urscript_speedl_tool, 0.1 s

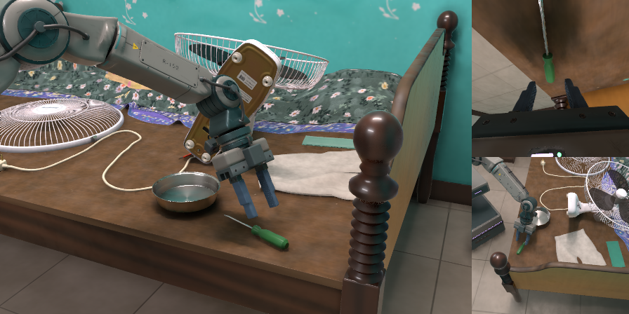R 40 458 843, 35 86 -36, 71 0 70, 49. Camera 1007, -1 39 92, 100 2 0

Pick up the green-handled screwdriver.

speedl(in_tool([0.019, -0.003, 0.093, 0.00, 0.00, 0.00]), a=5)
rq_move(148)
